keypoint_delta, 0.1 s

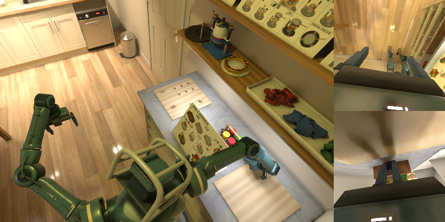R 553 1245 570, -34 71 62, -88 0 -48, 14. L -512 857 556, 0 100 0, 91 0 42, 110. Base. Camera 1274, 1 79 62, 100 -1 0

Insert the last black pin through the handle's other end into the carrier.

R499500502488500493513500507
